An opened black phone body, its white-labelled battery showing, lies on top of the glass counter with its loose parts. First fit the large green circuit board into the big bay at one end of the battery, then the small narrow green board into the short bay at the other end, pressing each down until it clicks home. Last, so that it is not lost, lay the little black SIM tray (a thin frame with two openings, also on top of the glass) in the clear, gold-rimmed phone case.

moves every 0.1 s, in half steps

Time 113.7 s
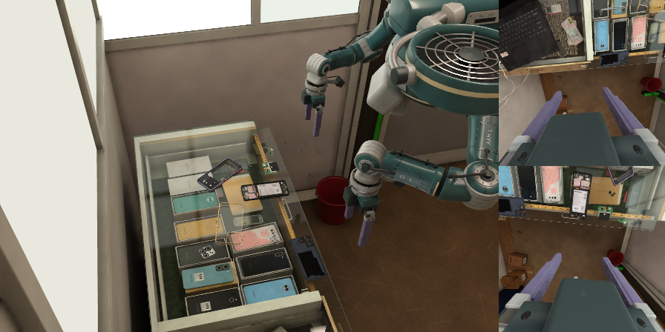C543 R546766582500600500477500597080e590711616 L559741450500600500477500597080e611682430

R500500500500500500460
R490488503500500500460 L500492500
R473466508499500502460 L498478499
R452442512499500504500e459476513 L494462498
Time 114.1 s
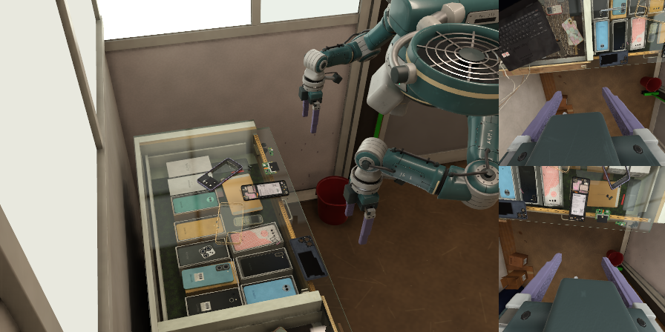C543 R543762583499600500477500597075e588710616 L559738449500600500477500597080e611681430

R438426518498500506500e441456522 L491450499
R432418520498500506460e433440529 L491446499
R429412521498500506460e434432524 L491444499
R429412521498500506467e438430518 L490444497
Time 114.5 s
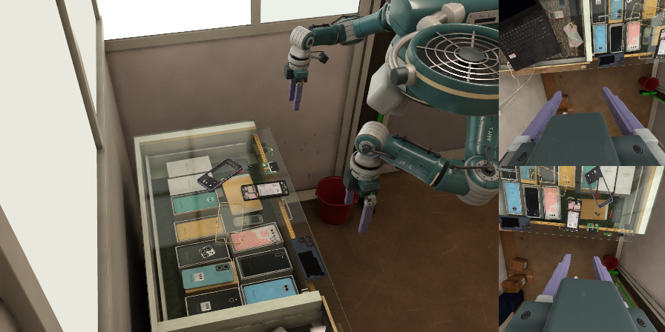C543 R528744587495600499477500597039e575699621 L557726449500600500477500597080e609678429

R429412521498500506500e445428512 L490444497
R433416521e452432505 L492448497e484474501
R437422519499500504500e458436500 L492452497e487468498
R445436515498500506500e468448497 L494460498e491472499
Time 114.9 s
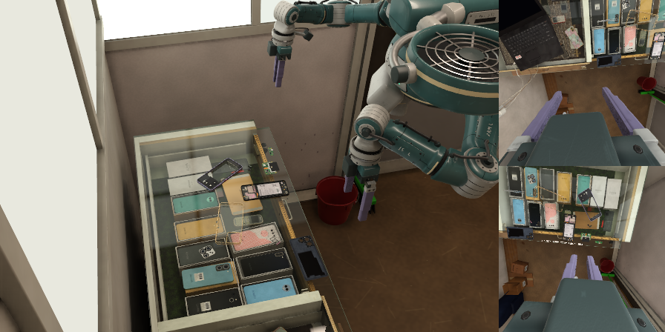C543 R516729591492600498477500597019e564685622 L556717448500600500477500597080e605673429

R457450512e478462497 L496470499e492480501
R474468506e486476495 L497480500
hold
hold
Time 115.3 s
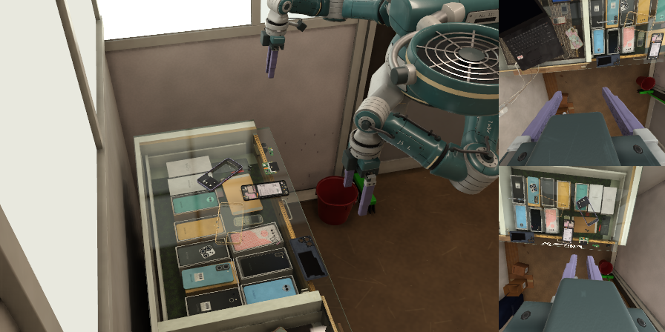C543 R510722592490599497477500597019e561679621 L555712449500600500477500597080e604670430

hold
hold
L500502500
R500506500e502506501 L500506500e500506500
R500514500e502514501 L500514500e500514500
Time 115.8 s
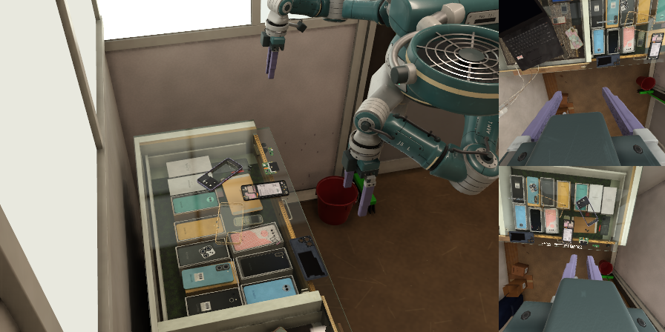C543 R510723592490599498477500597019e561680621 L555713449500600500477500597080e604670430

R500522500e502522501 L501520498e500522500
R500526500e500528500 L500526500e500528500
R500532500e500534500 L500534500e500534500
R500538500e502538501 L500540500e500538500
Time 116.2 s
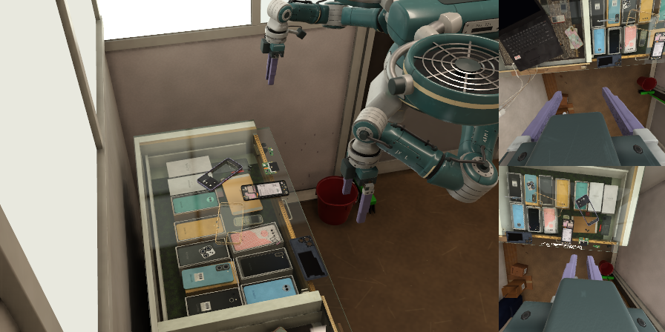C543 R510729592490599498477500597019e561685622 L555720449500600500477500597080e604676430

R500546500e502540501 L500546500e501540498
R500552500e503544502 L500550500e503544500
R500548500e502544501 L500548500e501544498
R500544500e502546501 L500544500e500544500
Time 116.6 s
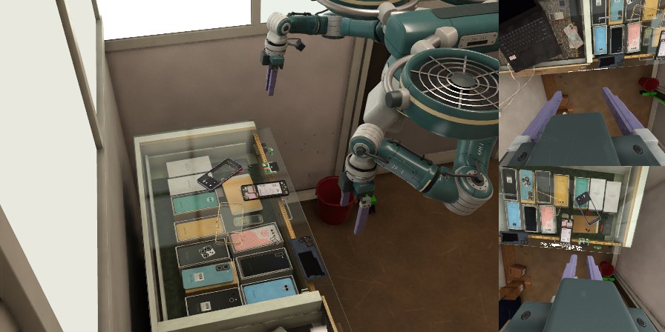C543 R510739592490599498477500597019e561694622 L555730448500600500477500597080e605685429

R500542500e500544500 L500542500e500544500
R500542500e500544500 L500542500e500544500
R500544500e500544500 L500546500e500546500
R500546500e502546501 L500546500e500546500
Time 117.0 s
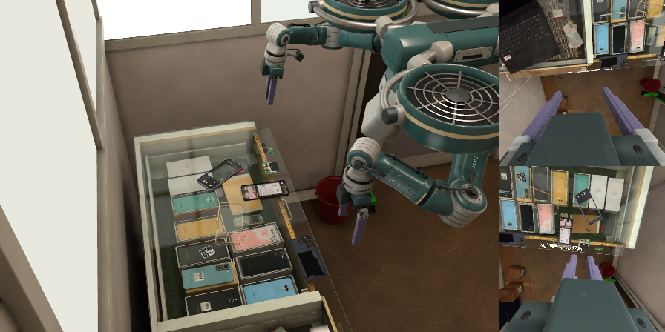C543 R510747592490599498477500597019e561704622 L555738448500600500477500597080e605694429

R500546500e502546501 L500546500e500544500
R500544500e500546500 L500544500e500544500
R500544500e500546500 L500544500e500546500
R500546500e500546500 L500546500e500548500
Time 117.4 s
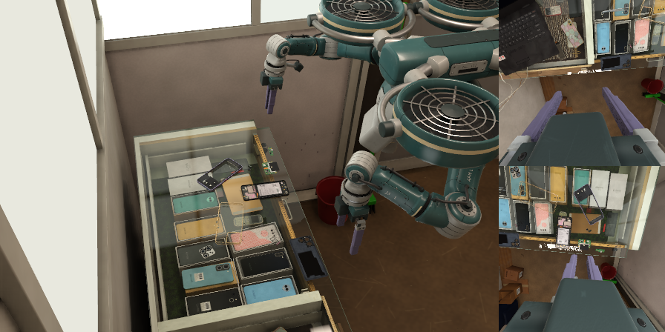C543 R510758592490599498477500597019e561713622 L555749448500600500477500597080e605704429

R500544500e500546500 L500546500e500546500
R500544500e500544500 L500544500e500544500
R498544499e500544500 L500542500e500544500
R500546500e502546501 L500546500e500546500
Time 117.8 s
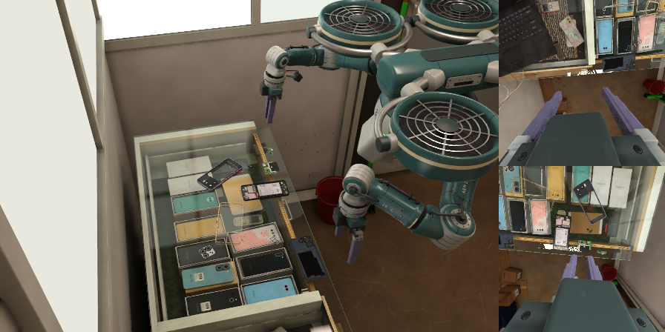C543 R510768592490599498477500597019e561723622 L555758448500600500477500597080e605714429

R500546500e502546501 L500548500e500546500
R500546500e502546501 L500546500e500546500
R500546500e502546501 L500544500e500546500
R500544500e500546500 L498542499e500544500
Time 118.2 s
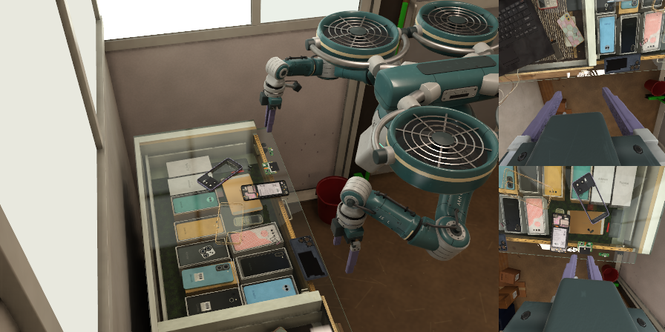C543 R510777592490599498477500597019e561733622 L555768448500600500477500597080e605723429

R500544500e500546500 L500546500e500544500
R500546500e500546500 L500548500e500546500
R500546500e502546501 L500546500e500546500
R500546500e502546501 L500544500e500546500
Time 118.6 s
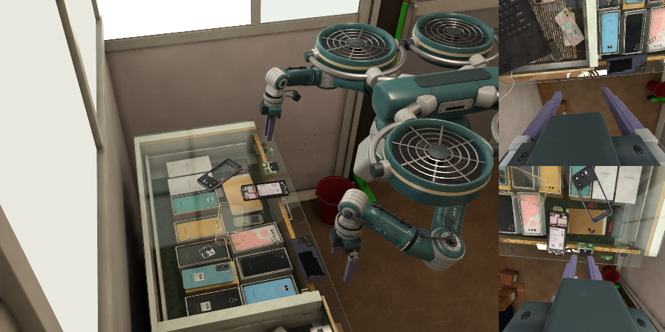C543 R510787592490599498477500597019e561742622 L555778448500600500477500597080e605733429

R500546500e502546501 L500546500e500546500
R500544500e502546501 L500546500e500546500
R500546500e500546500 L500546500e500546500
R500546500e500546500 L500544500e500546500
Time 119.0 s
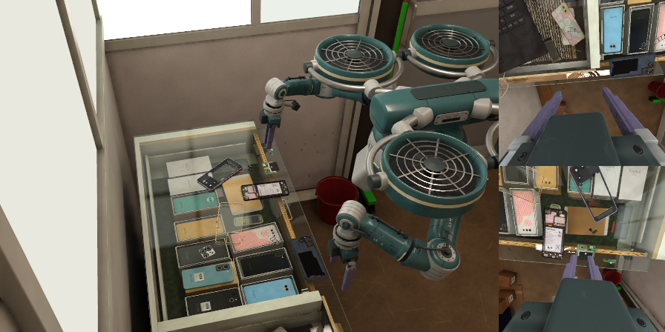C543 R510797592490599498477500597019e561752622 L555787448500600500477500597080e605743429

R500546500e500546500 L500544500e500546500
R500544500e500546500 L500546500e500546500
R500546500e500546500 L500546500e500546500
R500546500e502546501 L500546500e500546500
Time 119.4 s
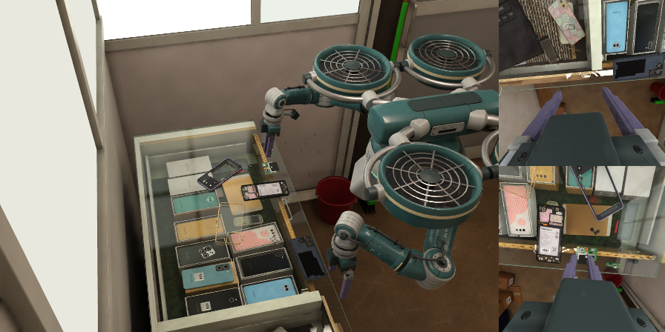C543 R510806592490599498477500597019e561762622 L555797448500600500477500597080e605752429

R500546500e502546501 L500546500e500546500
R500546500e500546500 L500548500e500546500
R500544500e500546500 L500544500e500544500
R500538500e500544500 L500538500e499542502
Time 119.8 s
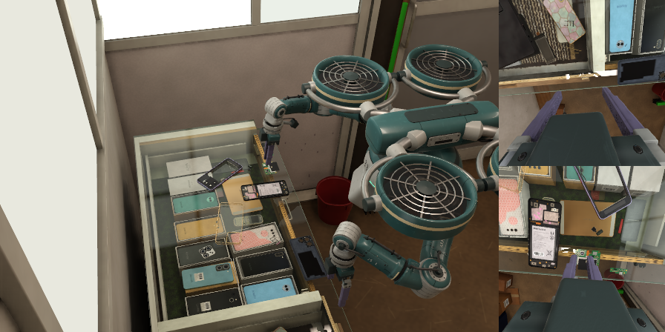C543 R510816592490599498477500597019e561771622 L555806448500600500477500597080e605762429

R498532499e498540499 L500532500e497540500
R498524499e498530499 L500524500e497532500
R500518500e500520500 L500518500e500520500
R500512500e502512501 L500512500e500510500
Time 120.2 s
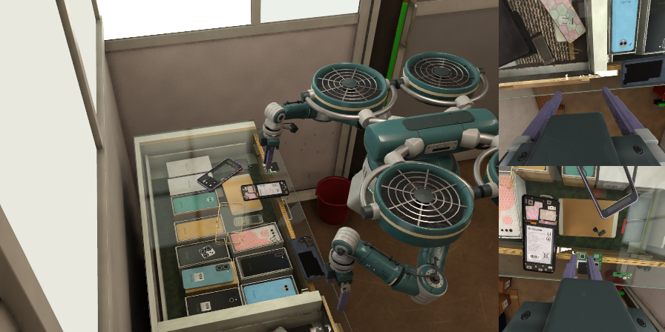C543 R510820592490599498477500597019e561778622 L555811448500600500477500597080e604769430

hold
hold
hold
hold
R499518502
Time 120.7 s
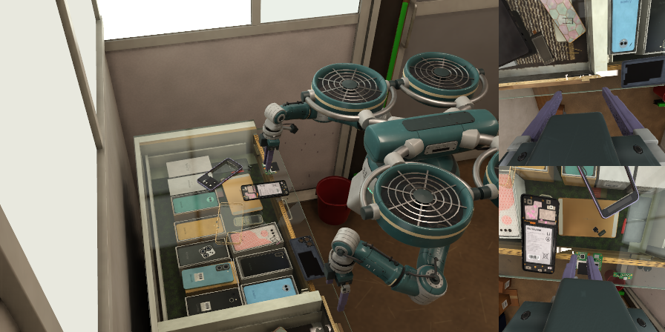C543 R510821592490599498477500597019e561778622 L555811448500600500477500597080e604769429

R498532503
R499530502
R499518502
R499512502
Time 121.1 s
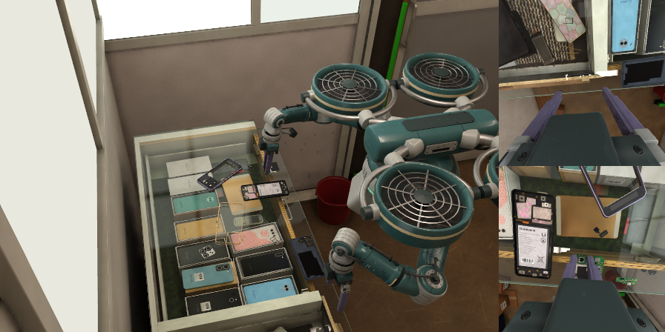C543 R510826593490599498477500597019e562780622 L555811448500600500477500597080e604769429

R500508500
hold
R500502500
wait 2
R500500500500500500490
hold
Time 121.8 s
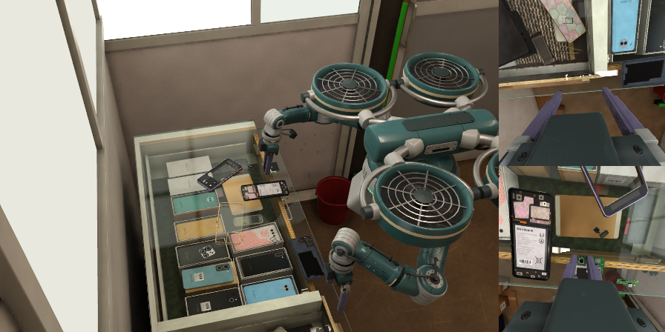C543 R510827593490599498477500597019e562781622 L555811448500600500477500597080e604769429

hold
hold
hold
R500500500500500500497
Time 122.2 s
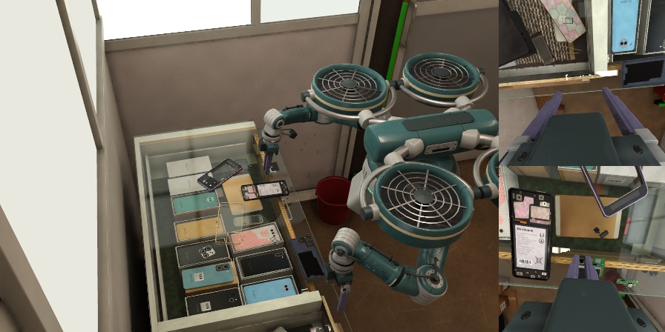C543 R510827593490599498477500597010e562780622 L555811448500600500477500597080e604769429

hold
hold
R500498500
R500488500
R500478497
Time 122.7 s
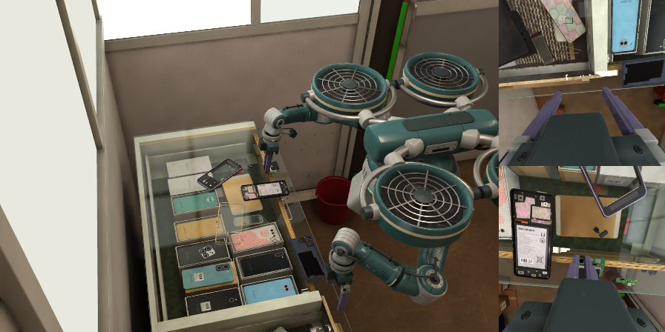C543 R510826593490599498477500597010e562780622 L555811448500600500477500597080e604769429

R490470483
R481468464500502500500
R468472441e458484453
R457480423500504500500e450480435
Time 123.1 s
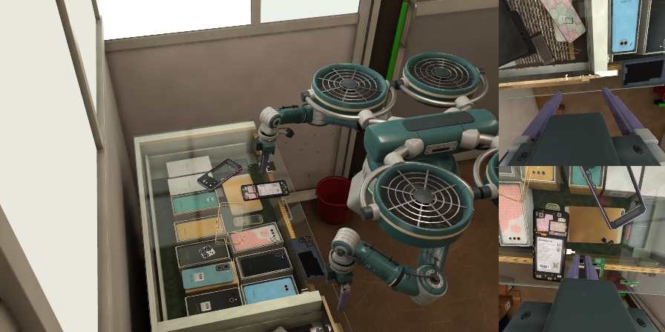C543 R505819584490599498478500598010e556778616 L555811448500600500477500597080e604769429

R451488414
R450498411500504503500
R453510418
R459518429500502500500
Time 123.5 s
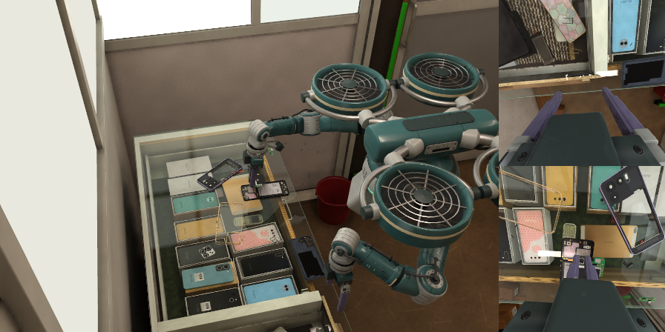C543 R495820566490599498481500598010e547775598 L555811448500600500477500597080e604769429

R469522446500502500500
R478524465
R489518485
hold
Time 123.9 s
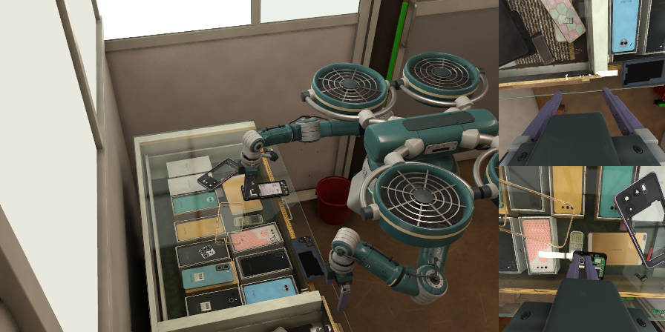C543 R491824560490600499481500598010e545774588 L555811448500600500477500597080e604769429

hold
R500500500
hold
R499506502
R499510504
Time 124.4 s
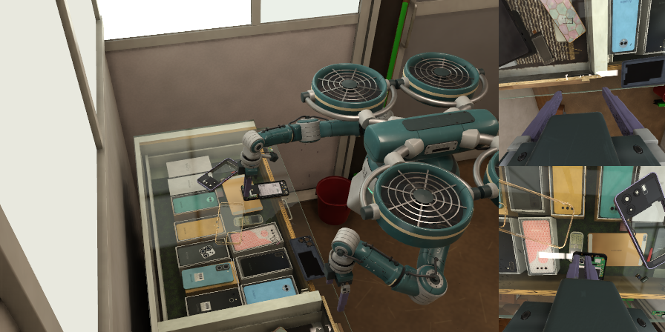C543 R491824560490599498481500598010e545774588 L555811448500600500477500597080e604769429

R499512504
R500510503
R500510500
R500508500
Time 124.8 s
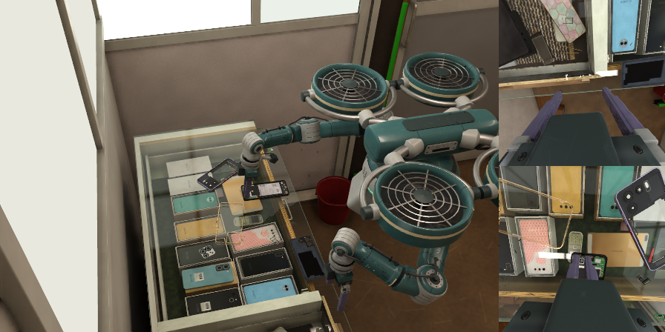C543 R491826560490599498481500598010e545775588 L555811448500600500477500597080e604769429

hold
R500504500
R500502500
R500500500
hold
R500498500
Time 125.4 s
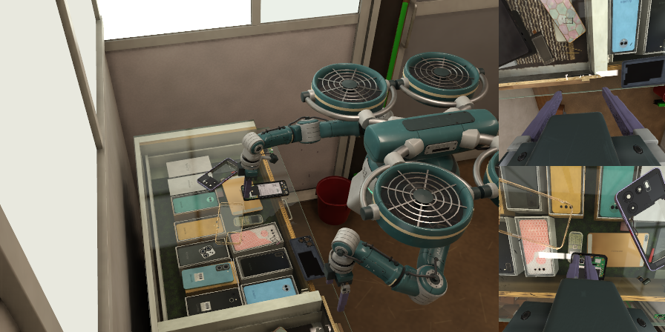C543 R491826560490599498481500598010e545775588 L555811448500600500477500597080e604769429

hold
hold
R500500500500500500506
hold
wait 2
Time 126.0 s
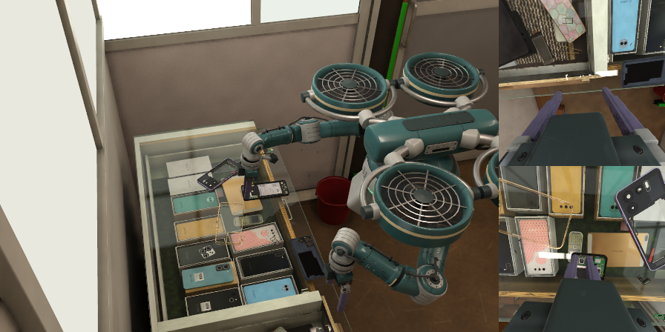C543 R491826560490599498482500598016e545775588 L555811448500600500477500597080e604769429

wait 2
R500492500
R500478500
R504470512
R513470534501500498500
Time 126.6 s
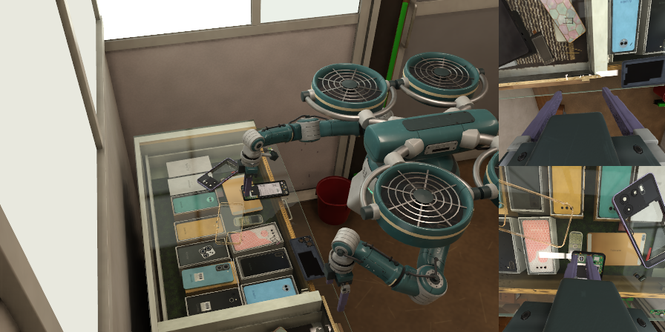C543 R491822561490599498481500598016e545774589 L555811448500600500477500597080e604769429

R523476561
R533480585501498496500
R539486597500498493500
R540488602502498494500e533492585
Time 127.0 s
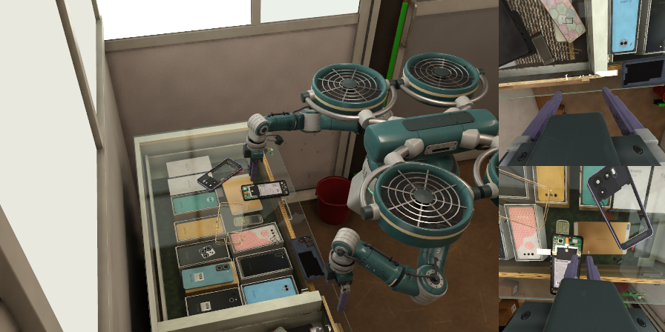C543 R498818577492600499481500598016e549775603 L555811448500600500477500597080e604769429

R540494602502498494500e540488582
R541500605500498493500e544488576
R541504605500496493500
R539506604
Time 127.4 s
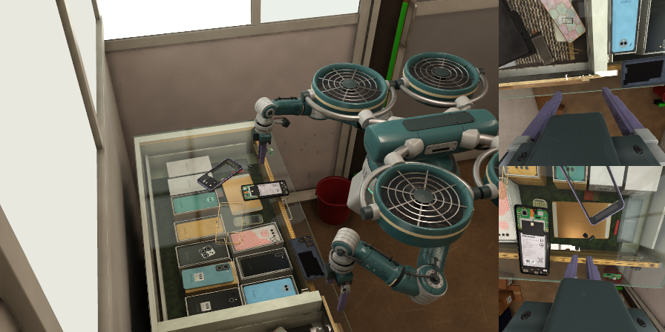C543 R506817599496600499479500598016e558773620 L555811448500600500477500597080e604769429

R538510598502498494500
R537514590
R531520574501498496500
R522522555
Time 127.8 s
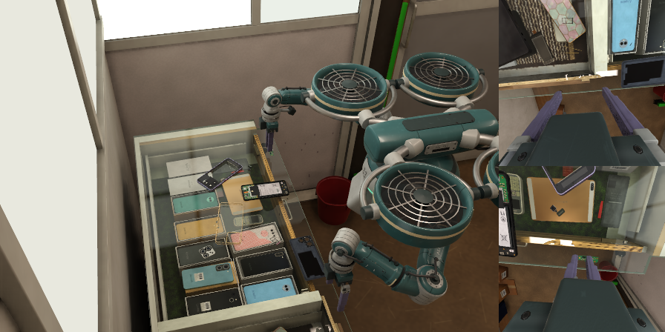C543 R513820618499600499477500597016e567771629 L555811448500600500477500597080e604769429

R513518534502500497500
hold
hold
R500500500500500500500
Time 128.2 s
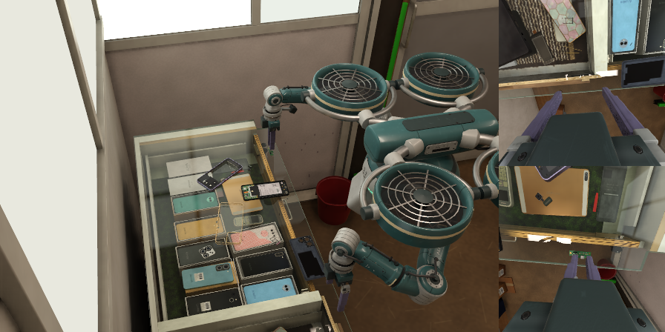C543 R515823622500600500477500597016e569771631 L555811448500600500477500597080e604769429

hold
hold
R500508500
R497518500
R497520500
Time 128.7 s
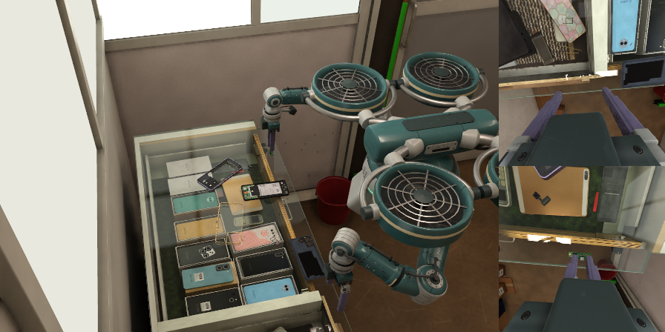C543 R515824622500600500477500597016e569771631 L555811448500600500477500597080e604769429

R499516502
R502512501
R500508500
hold
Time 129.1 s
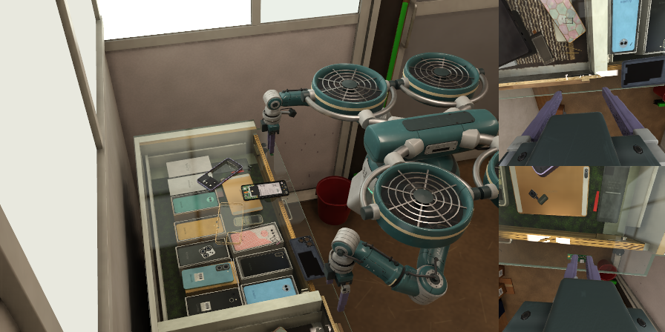C543 R515827622500600500477500597016e569772631 L555811448500600500477500597080e604769429

hold
hold
R500500500500500500493
hold
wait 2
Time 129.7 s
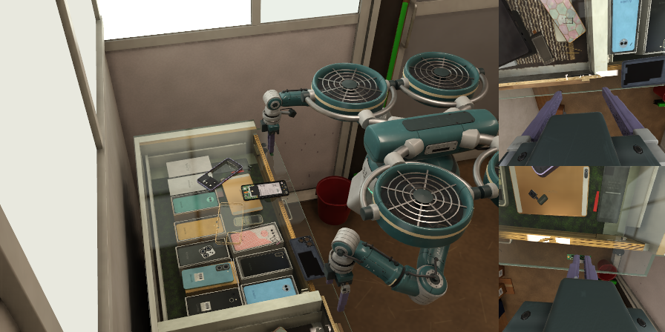C543 R515827622500600500477500597009e569772631 L555811448500600500477500597080e604769429

R500500500500500500497
hold
R500494500
R500484500
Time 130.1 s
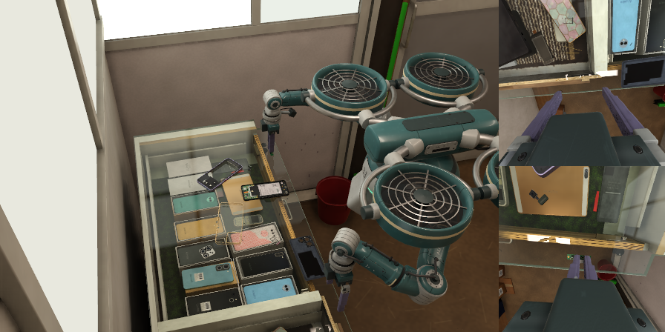C543 R515826622500600500477500597008e569772631 L555811448500600500477500597080e604769429

R503474490
R506468470
R512470442500502500500
R516478418
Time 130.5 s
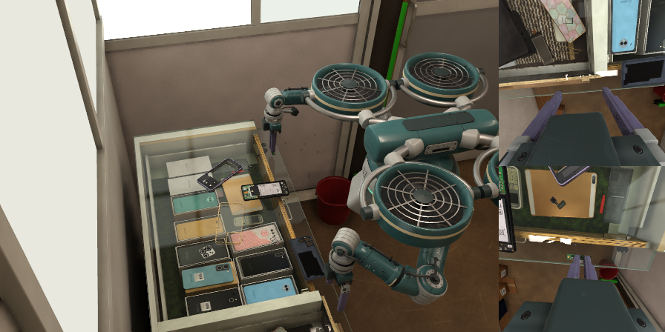C543 R516821616500600500478500597008e569771630 L555811448500600500477500597080e604769429

R521486402498502499500
R522492396498504499500
R524498394
R525502395498502499500e468506470
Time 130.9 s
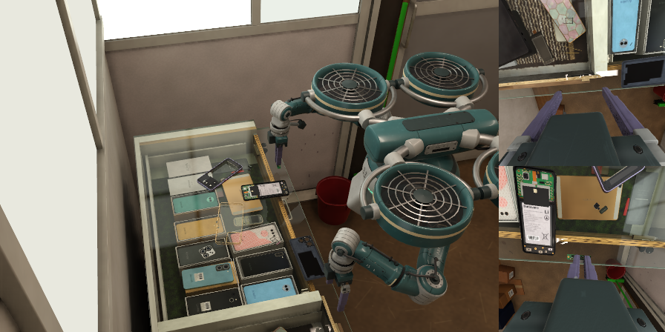C543 R521819592499600501480499598008e564774626 L555811448500600500477500597080e604769429

R522508400498502499500e465500466
R519514408e467500464
R516520423498502499500e473502469
R512522445
